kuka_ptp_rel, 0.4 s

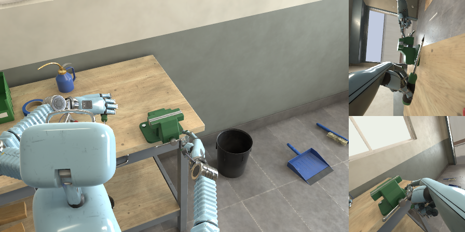R joints 61 -3 -54 61 77 -30 37, 458 377 72, -61 65 -46, 76 65 -8, 0, tips 34 119 86, 32 167 127, 6 63 69, -10 58 63, -22 57 56. L joints -50 50 55 100 102 -38 -86, 241 676 97, 19 65 -73, -96 28 0, 25, tips 16 -70 126, 25 -111 128, 7 -111 128, -11 -105 122, -28 -108 106. Torso joints 422. Camera 43 -554 1116, 30 69 -66, 92 -40 -1

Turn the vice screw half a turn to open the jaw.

R: PTP_REL {A1 1.12, A2 -0.50, A3 -1.85, A4 -1.24, A5 1.32, A6 1.69, A7 0.29}
L: PTP_REL {A1 -0.28, A2 0.23, A3 2.15, A4 0.75, A5 -0.72, A6 -1.68, A7 1.82}
L: GRIP(9.7)
L: SET_thumb({thumb_x 0.0, thumb_y -1.0, thumb_z -0.2})
SET_torso({t1 -1.1})
